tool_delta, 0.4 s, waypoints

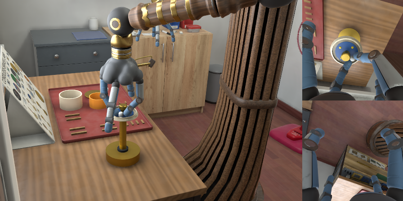R 48 521 2017, 0 100 0, 9 0 -100, 195, tips 0 -110 179, 109 0 179, 0 109 179, -109 0 179. L -76 485 961, 0 100 0, 98 0 -21, 15, tips 0 17 178, 129 0 170, 0 -17 179, -128 0 171. Base. Camera 681, 2 42 91, 100 -4 0

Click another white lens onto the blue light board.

R500500500500500500500t500500500i500500500m500500500r500500500 L501499493500500500510t500504501i515500489m500495500r485500489 B500500500
